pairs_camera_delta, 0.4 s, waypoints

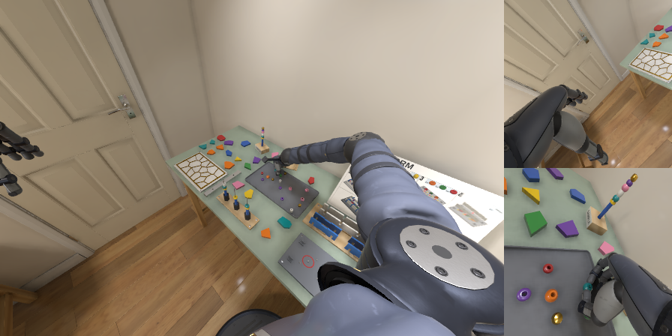R 134 20 933, 0 72 69, -10 -69 72, 5, tips 18 32 106, 18 60 108, 6 44 65, -10 41 58, -21 40 52. L -441 2 325, 0 73 69, 51 59 -62, 96, tips 15 12 123, 21 -106 124, 4 -106 125, -13 -107 122, -28 -104 102. Base. Head -31 44. Camera 664, 0 -73 -69

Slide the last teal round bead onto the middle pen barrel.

R: position x=-28 y=-16 z=-59 rotation rx=+0.0 ry=+0.0 rz=+0.1 grip=-5 thumb thumb_x=+0 thumb_y=+2 thumb_z=-1 index index_x=+1 index_y=-5 index_z=-2 middle middle_x=+0 middle_y=+0 middle_z=+0 ring ring_x=+0 ring_y=+0 ring_z=+0 little little_x=+0 little_y=+0 little_z=+0 | L: position x=+0 y=+0 z=+0 | base forward=+0 left=+0 turn_left=+0.0 | head pan=+0.1 tilt=+0.1
